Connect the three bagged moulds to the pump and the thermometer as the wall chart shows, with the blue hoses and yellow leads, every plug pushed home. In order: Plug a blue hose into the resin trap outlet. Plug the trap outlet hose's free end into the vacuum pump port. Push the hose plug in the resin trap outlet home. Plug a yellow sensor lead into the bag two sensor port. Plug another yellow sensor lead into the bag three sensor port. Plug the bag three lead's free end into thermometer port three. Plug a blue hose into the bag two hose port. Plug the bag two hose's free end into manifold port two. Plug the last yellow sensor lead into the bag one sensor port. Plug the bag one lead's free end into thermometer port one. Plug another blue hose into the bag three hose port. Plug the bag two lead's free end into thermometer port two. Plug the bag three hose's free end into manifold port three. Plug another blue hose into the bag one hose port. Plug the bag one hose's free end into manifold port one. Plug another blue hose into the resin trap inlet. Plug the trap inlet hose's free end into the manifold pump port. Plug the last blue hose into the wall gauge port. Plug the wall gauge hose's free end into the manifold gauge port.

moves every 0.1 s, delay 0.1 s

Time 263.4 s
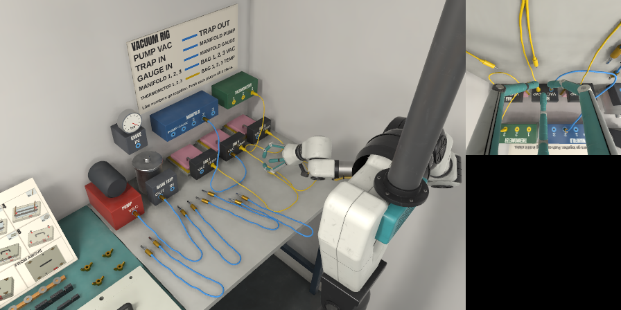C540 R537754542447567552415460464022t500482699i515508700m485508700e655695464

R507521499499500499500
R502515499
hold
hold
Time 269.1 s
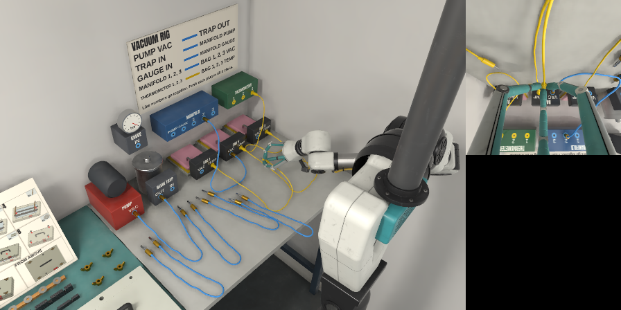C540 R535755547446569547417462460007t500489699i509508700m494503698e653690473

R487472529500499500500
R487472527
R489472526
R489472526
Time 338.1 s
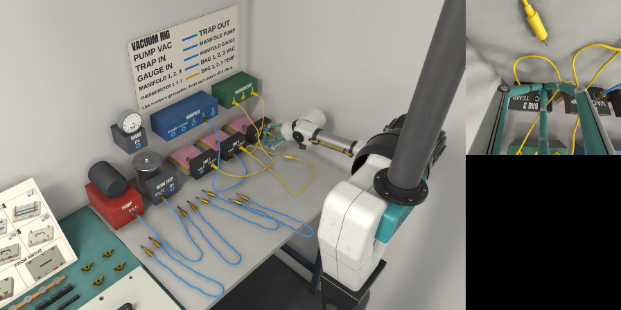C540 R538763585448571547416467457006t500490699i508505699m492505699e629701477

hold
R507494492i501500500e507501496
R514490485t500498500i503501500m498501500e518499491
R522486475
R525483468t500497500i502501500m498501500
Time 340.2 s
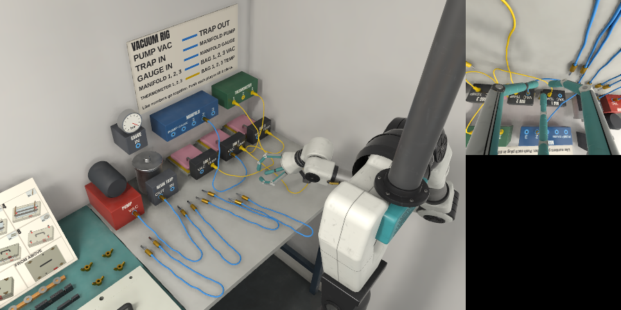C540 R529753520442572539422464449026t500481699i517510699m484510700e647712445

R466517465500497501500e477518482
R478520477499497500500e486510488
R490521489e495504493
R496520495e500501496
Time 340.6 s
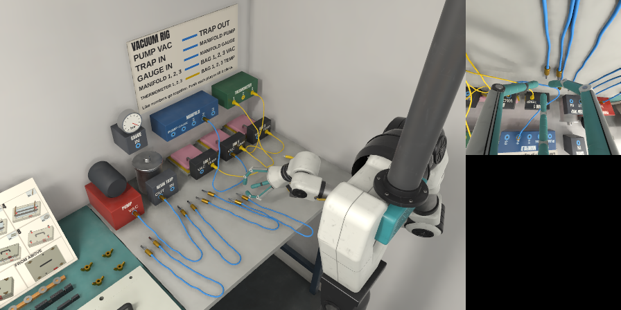C540 R517758508441572537424464447026t500481699i517510699m484510700e638719439

R499514498500499501500e502500498
R500507498
hold
hold
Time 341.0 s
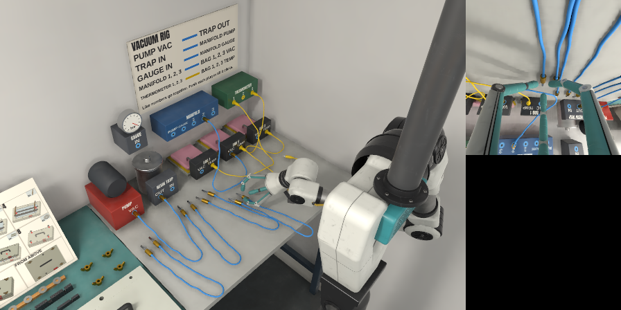C540 R516764507440571535425463446026t500481699i517510699m484510700e638719437

hold
R499500500
R499502500500501500500
R498504501500502500500
R497506501501503501500t500501500i499499500m501499500
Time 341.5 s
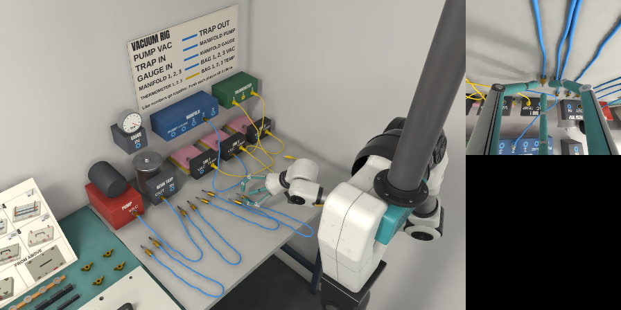C540 R516764507439571535425463446026t500481699i517510699m484510700e637719437

R497508501
R498509501t500501500
R500508501t500504499i495497498m505497498
R501506502500501500500t500501500i499500500m501500500
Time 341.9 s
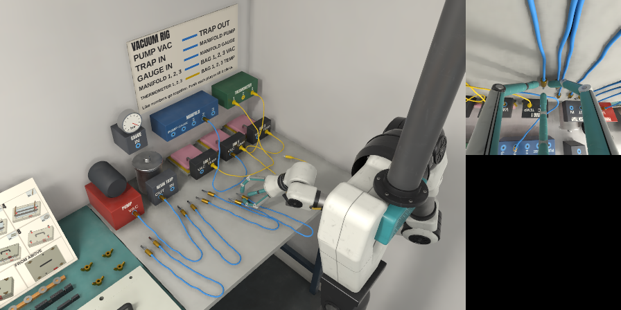C540 R515767508440571537424463447023t500482699i516509699m485509700e635721435

R503504503m499501501
R504502504t500498501i502501501
hold
R502502500
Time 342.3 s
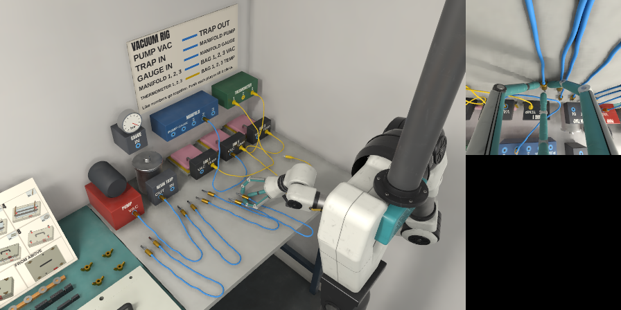C540 R515769509440571538423462448021t500484699i515509699m485509700e635721435

Rt500497501
Rt500496501
Ri502499501
Rt500495501
hold
R500502499t500494501
hold
R501501500
R502501502499497499500t500494502i503500501
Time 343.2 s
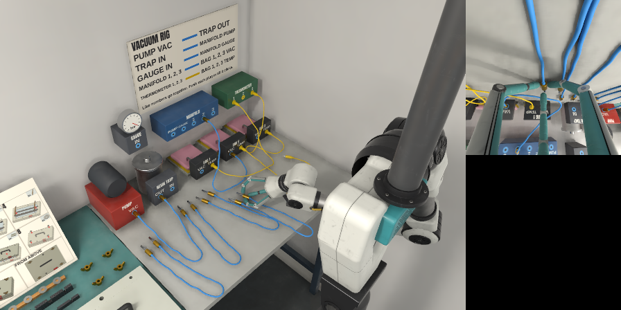C540 R516769509440570538423462448021t500484699i514509699m485509700e636721435

R503501506498491498500i503500500
R504501507498489498500
R503502506t500494502
R502503502499496499500i502498500
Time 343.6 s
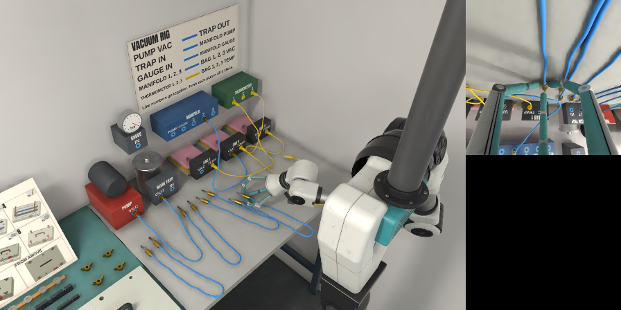C540 R516768511438571533427462443023t500483699i516510700m485509700e639717442

hold
hold
Ri501498501
Rt500503501i497497501m505497500
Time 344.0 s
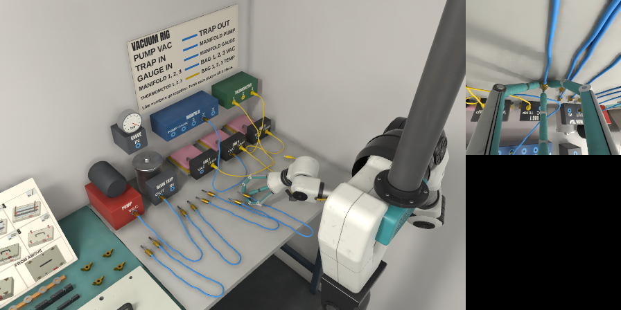C540 R517768511437572530428462441022t500483699i516509699m485509700e640716445

Rt500504500i496497500
Rt500505500i495497500m505497500
Rt500502500i497498499m502498499
Rt500505498i492494497m507496497
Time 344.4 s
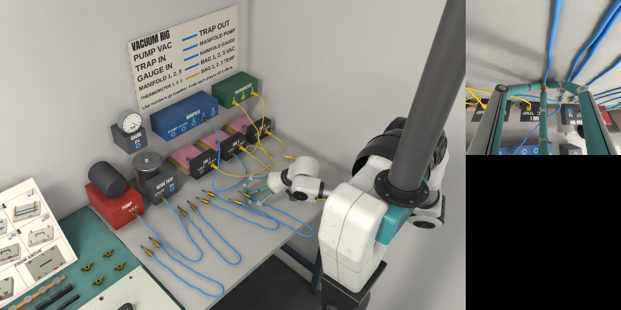C540 R517769511438572530428463441014t500487699i513509700m490506700e640715445

Rt500506498i491492496m509495496
Rm507496497
hold
hold
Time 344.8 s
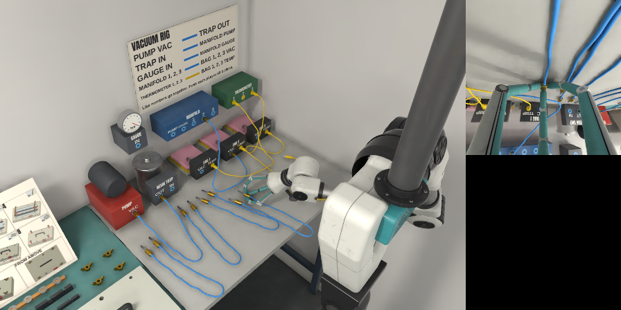C540 R517769511438572530428463441012t500488699i511508700m491505699e640716445

R499499498
R499497498
R499494498
R499491498t500505498i494493497m505498498
R500488498t500504499i495494498m504499499
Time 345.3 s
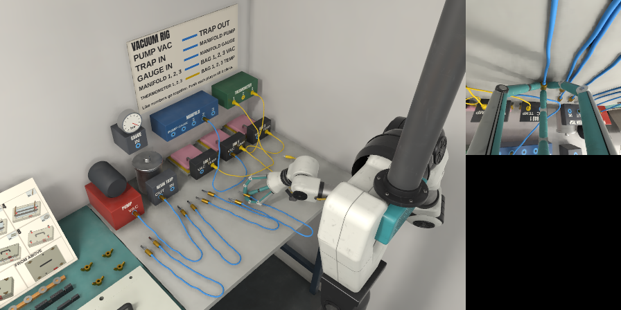C540 R517768511438572530428463441012t500487699i512508700m491505699e640715445

R500488498
R500490499m503499499
R500493499t500505498i494495497
hold
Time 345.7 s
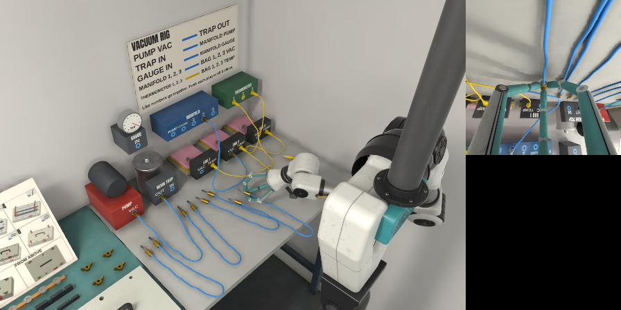C540 R517765511438572530428463441012t500487699i513507700m492505699e641715446

R500497499
hold
hold
R500498499i493494498m501499500
R500494498
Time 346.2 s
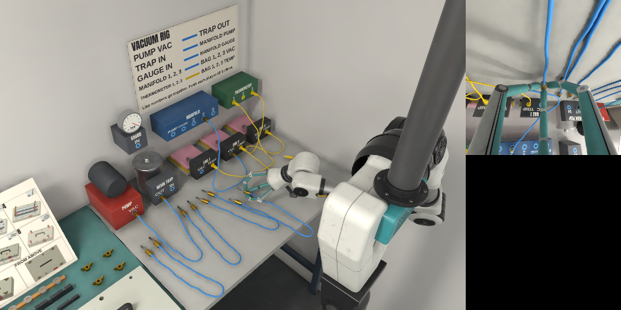C540 R517764511438572530428463441012t500487699i513507699m492505698e641715446

R500489499
R503486501500501500500
R507485506501502500500
R513486512501503500500e508494502
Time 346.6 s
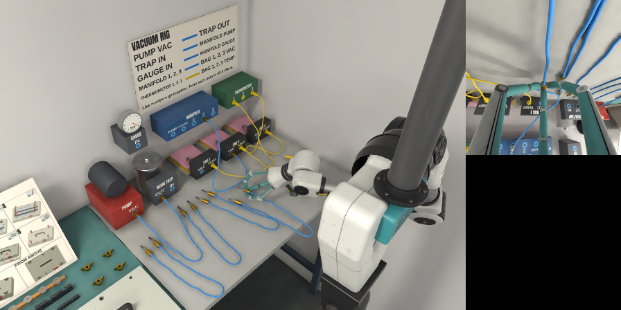C540 R517762511438572530428463441012t500487699i512507700m492505699e642714447

R519486518501504500500
R525488524501504500500i493493497m500499500
R528489528501504500500
R530491531501504500500
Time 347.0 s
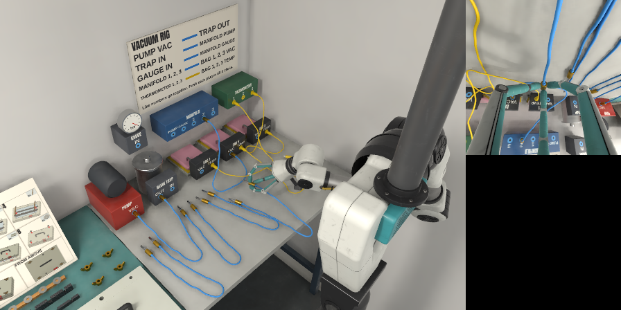C540 R522758517439572533426463444012t500487699i512507700m492505699e645712448

R530493531502504500500
R528496529502504500500
R526497528
R524498528501504500500e511489507
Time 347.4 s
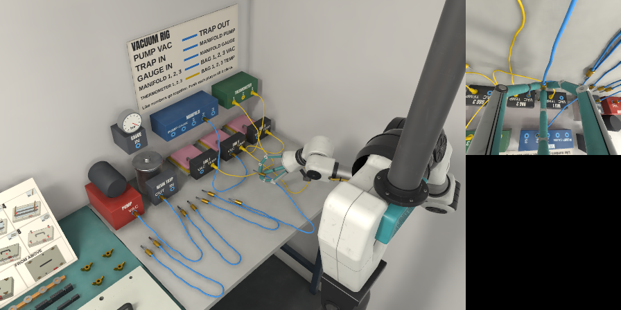C540 R532756528440571537424464447012t500487699i512507700m492505699e651706451

R523498529501504500500e509490507
R522499530501504500500e507491507
R522499530501504500500
R521500531501504500500
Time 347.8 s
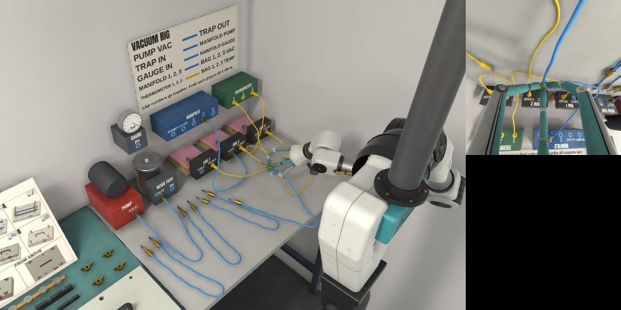C540 R540756538442571540422464449012t500487699i512507700m492505699e654703454

R520500531501504500500
R518500531502504500500
R516500531
R513500530502503500500
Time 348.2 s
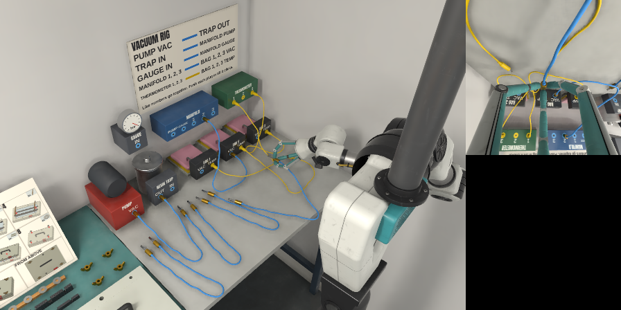C540 R546756549443570543420464452012t500487699i512507700m492505699e655700457

R510500530501504500500
R506503529501504500500
R503505529501504500500
R499507531501503500500e481504515
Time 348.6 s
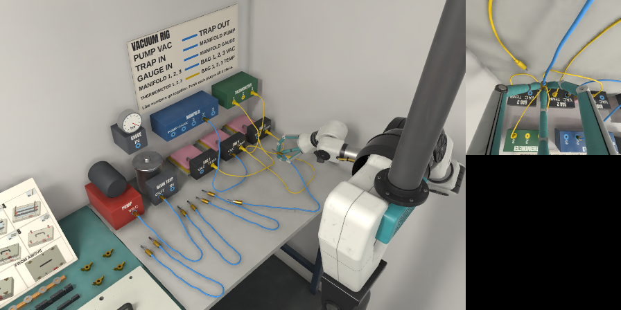C540 R550757559445570546418465455012t500487699i512507700m492505699e653699461

R495508533501503500500
R491509533501503500500
R487508531501503500500
R483506528
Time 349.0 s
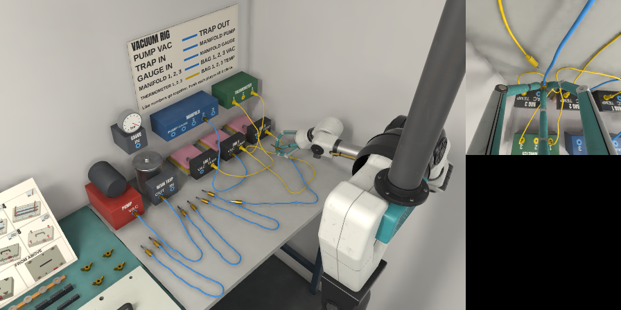C540 R549760571446569548416465458012t500487699i512507700m492505699e646700466

R480503526501502499500
R479501522
R480500518
R483499513
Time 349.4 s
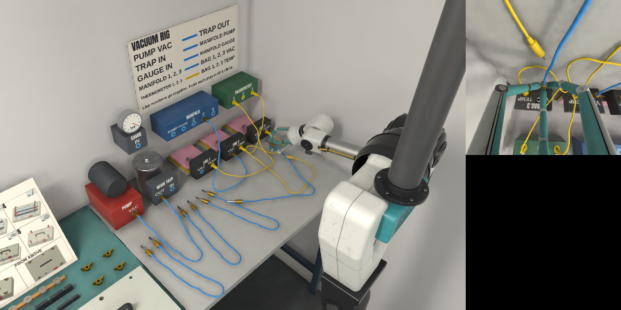C540 R543762580448569550415466459012t500487699i512507700m492505699e636702472

R487499510
R492498506
hold
R499498499
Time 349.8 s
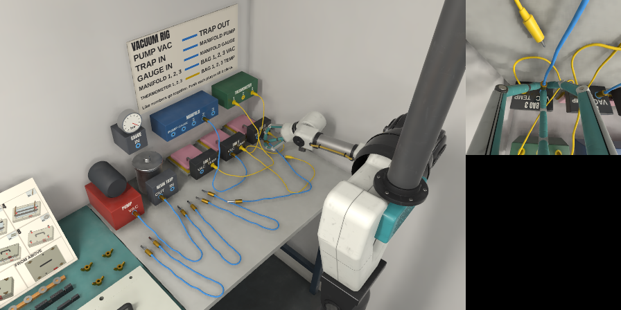C540 R538763584448569550415466460012t500487699i512507700m492505699e630703475

hold
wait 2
R500498499500498501500
R500498499500496501500
R500498500500495501500
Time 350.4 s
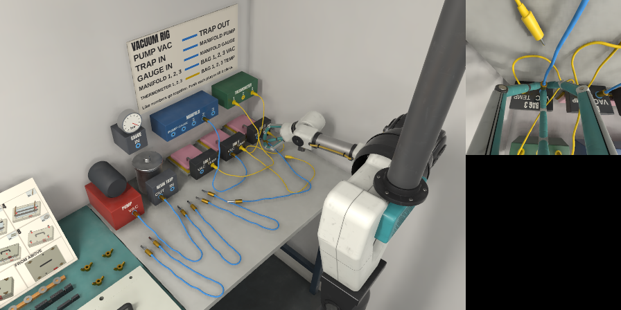C540 R538763585448569550415466459012t500487699i512507700m492505699e630703475

R500498500500495500500
R498498500
R498498501m501501500
R497498501
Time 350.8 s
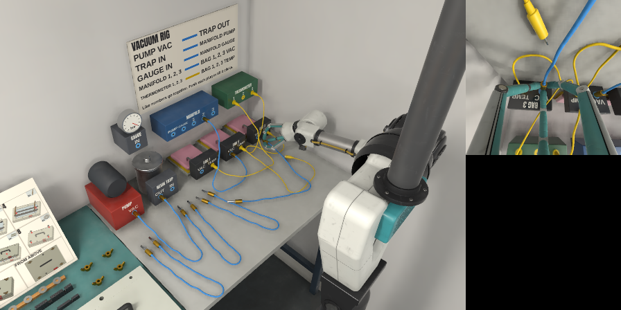C540 R538763585445569547418465455012t500487699i512507700m492505699e631700478

R497498501
R497498501
R497498501
R497498501
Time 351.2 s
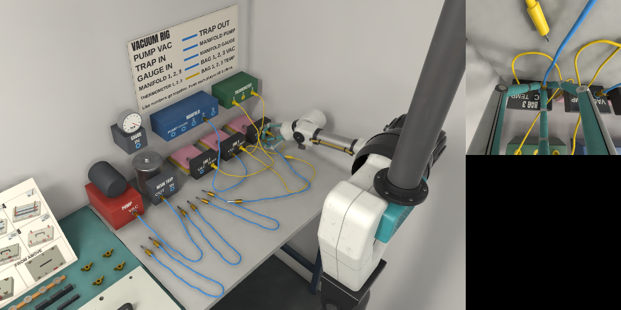C540 R537763586445569547418465455012t500487699i512507700m492506699e630699478

R497498501
R497498501
R497498502
R496498502m500499500
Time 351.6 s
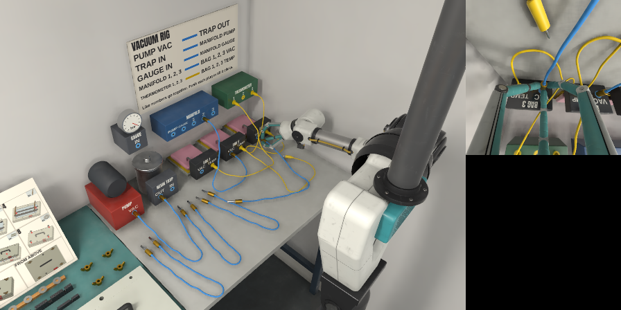C540 R536763587445569547418465454012t500487699i512507700m492506699e629699479

hold
R498498500i494496497m504497498
hold
R499498499
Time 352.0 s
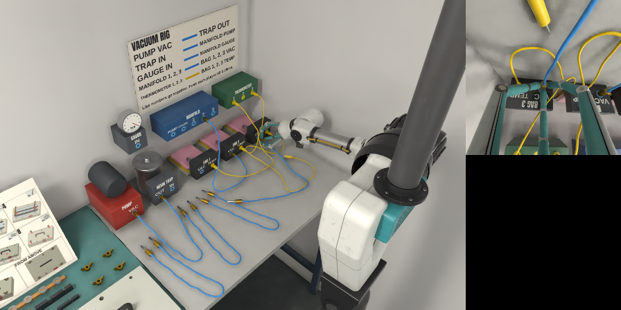C540 R535763588445569547418465455011t500487699i512507700m492505699e627699480

hold
hold
Rt500504499i495496498m501499499
Rt500499500i499498499m497501500
Rt500495500i503501500m492504501
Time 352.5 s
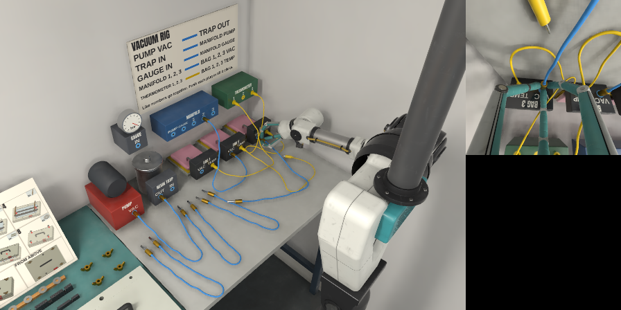C540 R535763588445569547418465455011t500487699i512508699m493504698e627699480

Rt500494501i505502501m491505502
Ri504502500
Rt500498500
R500499498501500501500
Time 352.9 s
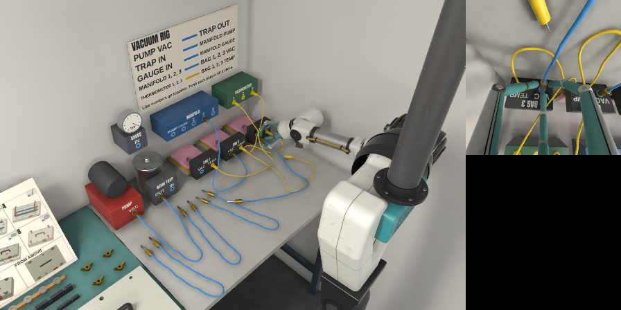C540 R535763588445569547418465454024t500481700i516510700m485509699e627699480

R501499497503501502500
R501501496505502504500
R502502495507502506500
R502504494508503507500
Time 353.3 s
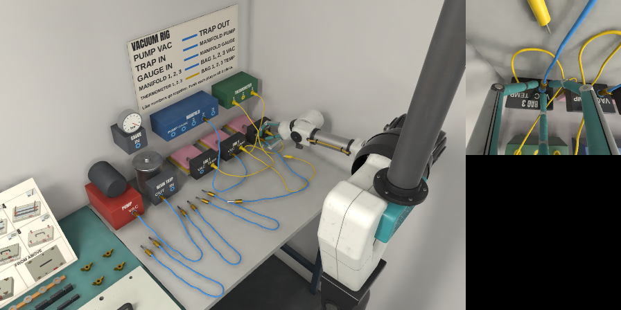C540 R535763588444567549418465454026t500480699i517510699m484509700e628701478

R503504495509503507500
R502505494509503508500
R502504495509503508500
R502503495508503507500
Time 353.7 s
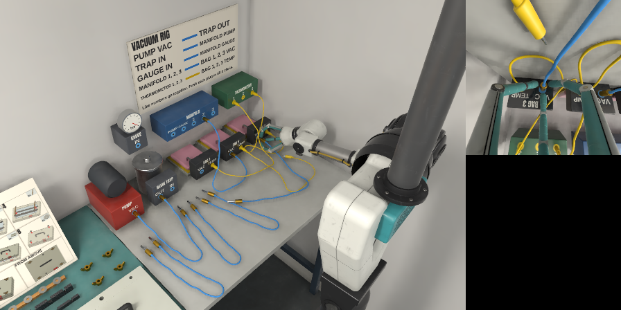C540 R535764587441557556420463454026t500480699i517510699m484509700e628707471

R502503495506503505500
R502501497504502504500
hold
hold
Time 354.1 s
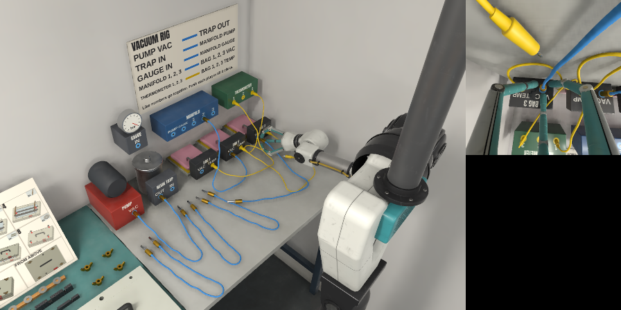C540 R536765587439549562421461453026t500480699i517510699m484509700e626712465

R500498498501500500500
hold
hold
hold
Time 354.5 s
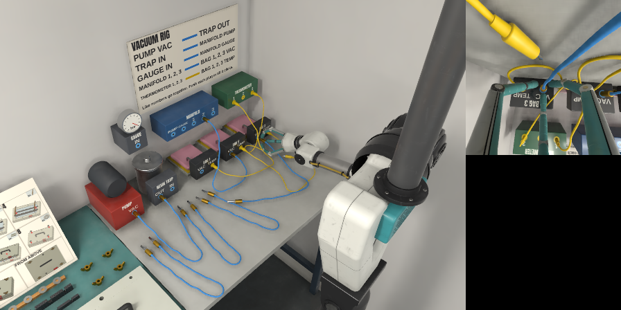C540 R536765587439548563421460453026t500480699i517510699m484509700e625712464

hold
hold
hold
R499497498
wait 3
R500499498t500502500i498499500m501499500
R501499497t500504499i495497499m506497498
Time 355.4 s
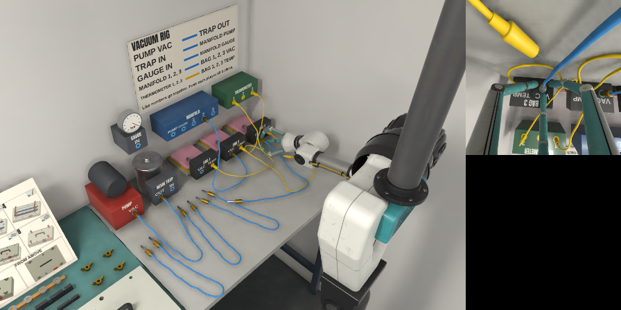C540 R536765586439548563421461453026t500480699i517510699m484509700e625712464

Rt500513496i484491494m517490493
Rt500503500i498499500m503498500
Rt500498501i501500501
Rt500509497i487492495m513493495
